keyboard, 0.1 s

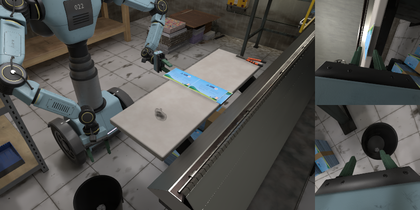R -259 819 625, 19 94 -29, -83 0 -56, 71. L 68 610 1044, 58 0 -81, 0 100 0, 33. Camera 1315, 0 64 77, 100 0 0

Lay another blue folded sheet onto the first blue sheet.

R> x1 L> a8 w11
